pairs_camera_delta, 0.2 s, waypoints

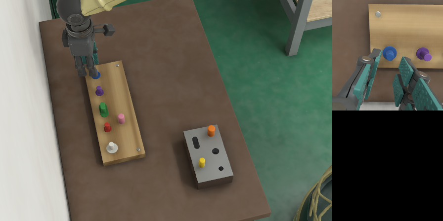R -213 -125 1510, 2 53 85, -4 85 -53, 31. Camera 2097, -2 -53 -85

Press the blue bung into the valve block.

position x=+0 y=+4 z=+7 grip=-2
